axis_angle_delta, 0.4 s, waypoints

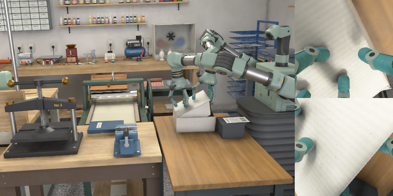R 424 -32 141, 21 -2 -98, -98 7 -21, 92, tips 0 -54 147, 47 27 146, -47 27 146. L 545 -35 122, -14 1 -99, 99 -8 -14, 45, tips 0 31 147, 26 -15 147, -26 -15 147. Base. Camera 834 1603 622, -6 -96 -27, -100 7 -3

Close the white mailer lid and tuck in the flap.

right position: -0.1 0.0 -0.7; rotation: -0.02 -1.00 -0.03 2.5; gripper: 8.9; thumb: 0.0 0.0 0.0; index: -0.1 -0.2 0.0; middle: 0.2 -0.3 0.1
left position: -0.2 0.0 -0.4; rotation: 0.96 -0.10 -0.24 0.1; gripper: 4.7; thumb: 0.0 0.1 0.0; index: 0.0 -0.1 0.1; middle: -0.1 -0.3 0.1
base: 0.0 0.0 0.0
